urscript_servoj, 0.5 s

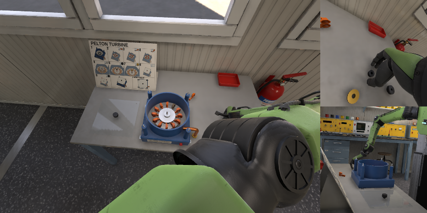R joints -59 69 96 -43 128, 175 -577 22, 0 0 -100, 36 -93 0, 44, tips 15 17 124, 24 76 126, 6 76 125, -10 41 66. Torso joints 749. Base. Head -37 57. Camera 106 -43 750, 43 -33 -84, -61 -80 0
servoj([-1.0382, 1.1969, 1.6791, -0.7557, 2.2388])
rq_move(138)
set_thumb([0.015, 0.017, 0.124])
set_index([0.024, 0.076, 0.126])
set_middle([0.006, 0.076, 0.125])
set_ring([-0.010, 0.041, 0.066])
set_torso([0.749])
set_base([0.000, 0.000, 0.0000])
set_head([-0.6508, 1.0008])

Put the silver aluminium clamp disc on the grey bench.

servoj([-1.0319, 1.1882, 1.6746, -0.7537, 2.2278])
rq_move(139)
set_thumb([0.015, 0.018, 0.124])
set_torso([0.766])
set_base([0.000, 0.000, 0.0002])
